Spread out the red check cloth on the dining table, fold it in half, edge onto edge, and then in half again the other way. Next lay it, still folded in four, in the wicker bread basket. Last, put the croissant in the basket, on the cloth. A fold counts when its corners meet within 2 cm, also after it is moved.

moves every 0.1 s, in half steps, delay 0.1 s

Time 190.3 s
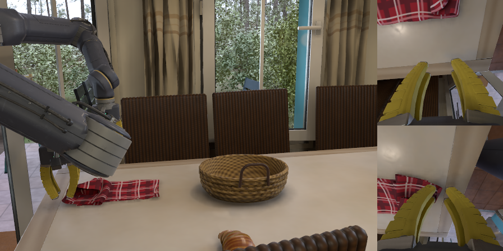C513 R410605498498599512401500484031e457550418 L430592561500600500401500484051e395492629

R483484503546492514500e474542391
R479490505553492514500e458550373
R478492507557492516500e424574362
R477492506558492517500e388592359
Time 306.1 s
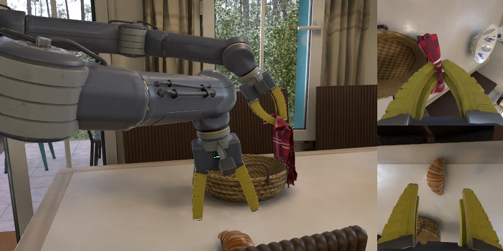C513 R519586425514599506401514497091e458514354 L566564524552586502585448510004e457501557

L443544491498502518500
L443544491499500519500
L445546492499500519500
L446550488499500519500
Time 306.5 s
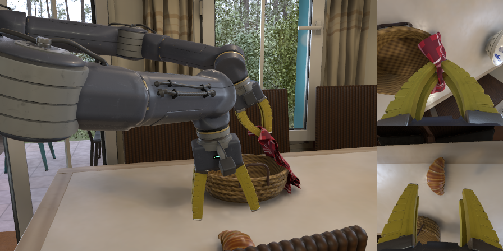C513 R519586425514599506401514497091e458514354 L556572523542591501590458510004e456503561

L449550490499500519500
L451550491499500519500
L453552490499500519500
L452554489499500519500
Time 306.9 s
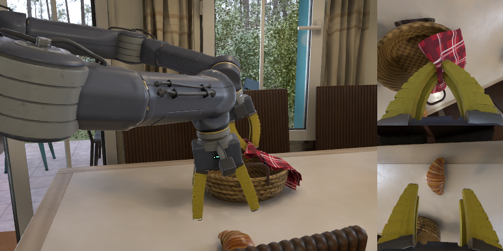C513 R519586425514599506401514497091e458514354 L544584520529596501595471510004e455507562

L455552489499502519500
L455552489500502517500
L457552488500500517500
L459550489500500517500
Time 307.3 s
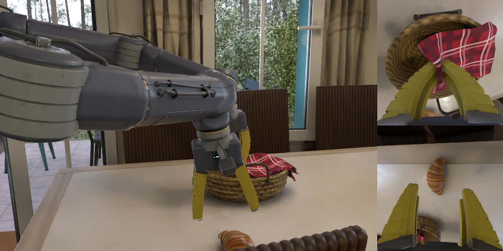C513 R519586425514599506401514497091e458514354 L536594518518598501598482509004e454511561

L465546491499500516500
L467546492498500513500
L471540493499500512500
L475534495501500510500
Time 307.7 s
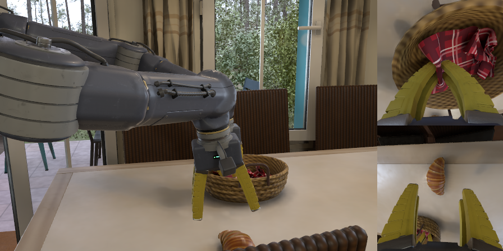C513 R519586425514599506401514497091e458514354 L529603517508600501599492510004e454516559

L482526495500500507500
L489518498499500504500
L496508499
hold
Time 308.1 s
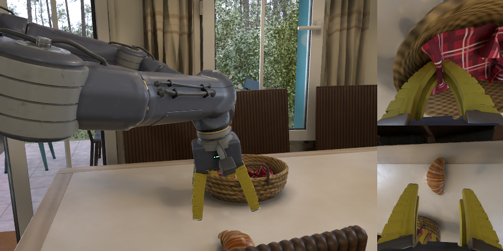C513 R519586425514599506401514497091e458514354 L525608516503600501599497510004e454519557

L500500500
hold
hold
hold
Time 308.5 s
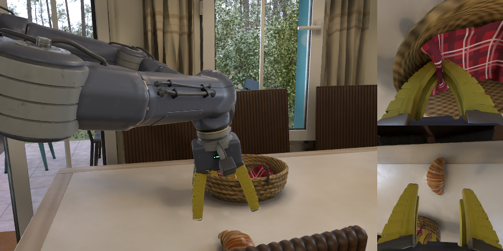C513 R519586425514599506401514497091e458514354 L525608516503600501599497510004e453519557

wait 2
L500498500500500500512
L500498500500500500526
L500496500
L500494500500500500524
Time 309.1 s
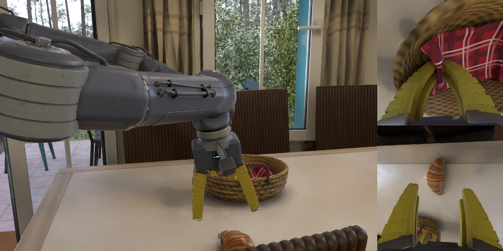C513 R519586425514599506401514497091e458514354 L525608516503600501599497510021e453519557

L503490499
L504488501
L504484501
L504480501
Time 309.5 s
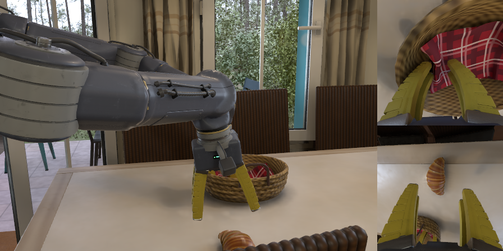C513 R519586425514599506401514497091e458514354 L526606516503600501599497510034e454518557

L504474501
L503470502
L503456502
L505444503
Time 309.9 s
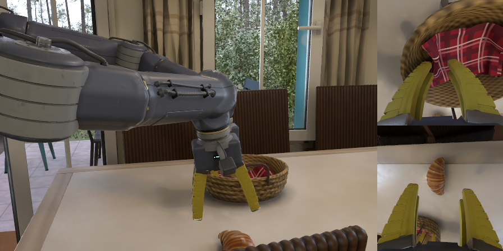C513 R519586425514599506401514497091e458514354 L527599516503600501599497510034e454513559

L506438502
L506440502
L504450501
L503462502
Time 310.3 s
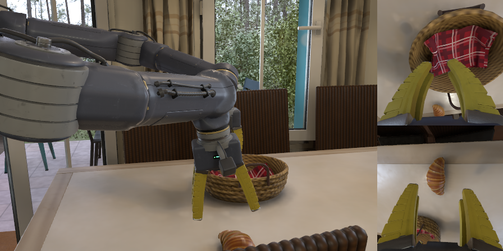C513 R519586425514599506401514497091e458514354 L528587517504600501599496510034e455506561

L502482501
hold
hold
hold
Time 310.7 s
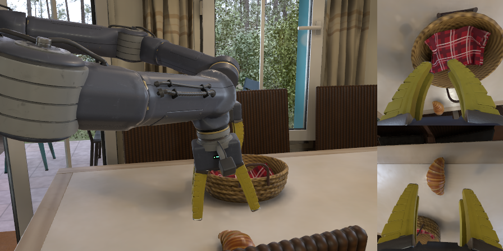C513 R519586425514599506401514497091e458514354 L528584517503600501599497510034e455504561

R504506501499500497500 L492492509
R509516501 L482482517500500500504
R513528502499498494500 L467468528e484468552
R519536501497498493500 L455460535499500502507
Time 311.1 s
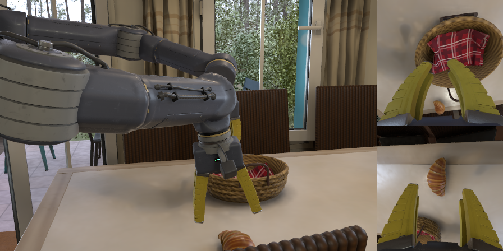C513 R521589426516599505401516497091e458516355 L524581520503600501599496510034e454501567

R519540501497498493500 L447456544
R518538502499498494500 L439462548
R513538502 L434472552501498503500
R509540501499500497497 L430478554501498503504
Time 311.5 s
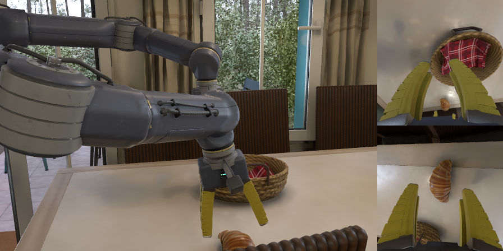C513 R524597426519598504402520495091e458521358 L513573529503600501599497510042e447494583

R508538503 L429484556499498504500
R508538503 L426484556
R508536503 L427486555
R507536500 L431486552499500504503
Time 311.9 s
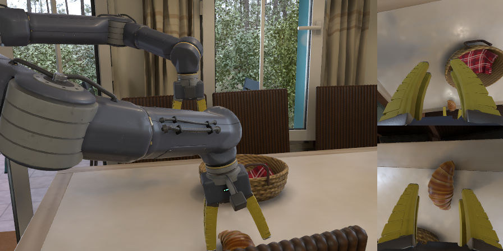C513 R526604426520598504402520495089e458525361 L498570541502600501599498511048e436491599

R504528501 L446488541
R504520501500500500483 L458490534501498503508
R503510502 L451494537
R502506501500500500477 L435496550
